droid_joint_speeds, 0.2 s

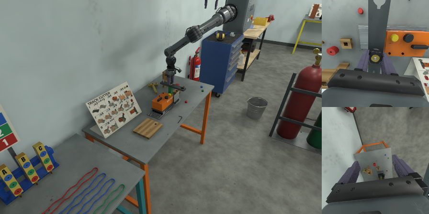R joints -14 141 48 129 -68 51 78, 340 -218 728, 0 0 -100, -100 0 0, 94. L joints 49 72 -88 87 -52 -10 92, 363 504 215, 1 0 -100, 16 99 0, 36. Torso joints 781. Base. Camera -467 1916 1079, 45 -68 -57, -84 -55 -1

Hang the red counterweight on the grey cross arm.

[0.00, 0.00, 0.00, 0.00, 0.00, 0.00, 0.00, 0.00, 0.05, 0.00, -0.07, 0.00, 0.02, 0.02, -1.11, 0.72, 0.000, 0.000, 0.000, 0.00]
